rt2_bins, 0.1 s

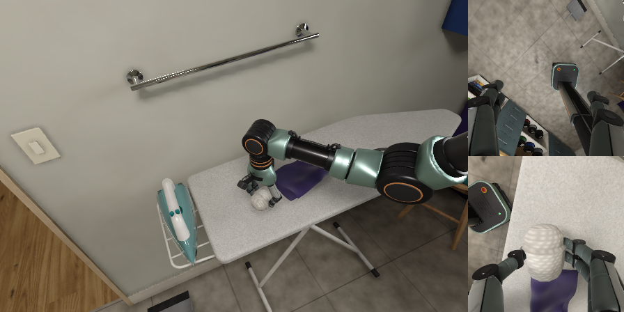R 549 -335 963, 1 -1 -100, 92 -40 1, 46, tips 0 -33 145, 12 29 146, -12 31 146. L 314 327 1340, 0 0 -100, 0 -100 0, 126, tips 0 75 145, 12 -74 147, -12 -74 147. Camera 352 158 1635, 36 -64 -68, -92 -39 -11

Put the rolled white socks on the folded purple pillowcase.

0 122 113 130 128 128 125 193 128 127 128 128 128 128 128 128 128 128 128 128 128 128 128 0 128 128 128 128 128 128 128 128 128
